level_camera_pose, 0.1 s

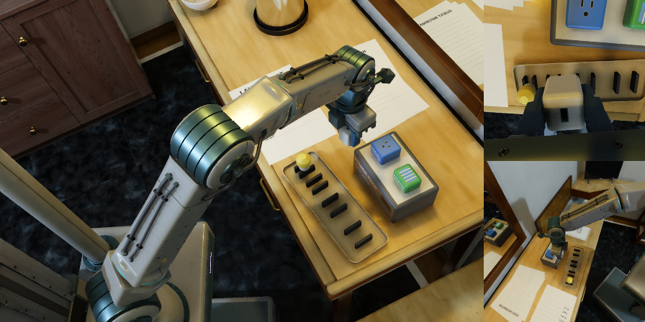R 82 937 608, 0 100 0, 55 0 -84, 34. Camera 1152, -15 85 51, 99 17 0
R520734402500600500555500416034

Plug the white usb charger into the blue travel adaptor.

R523734403500600500540500408000
